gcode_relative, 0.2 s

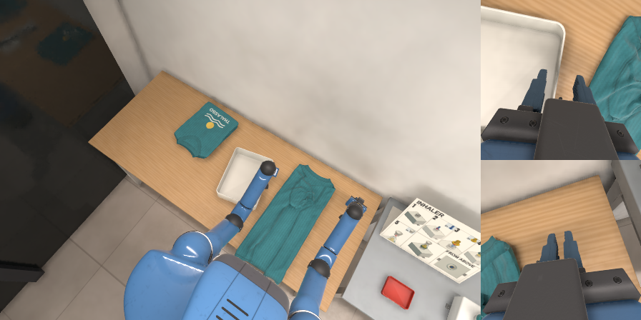R 796 -261 891, 64 -9 -77, -13 -99 0, 14. L 664 222 929, 34 7 -94, 21 -98 0, 44. Base. Camera 77 12 2388, 34 24 -91, 56 -83 0

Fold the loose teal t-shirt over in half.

T1 G91 G1 X1.7 Y15.0 Z11.3 A0.0 B0.3 C3.1 S45.6
T2 G91 G1 X16.3 Y-11.8 Z6.4 A0.1 B-2.3 C-3.5 S49.3
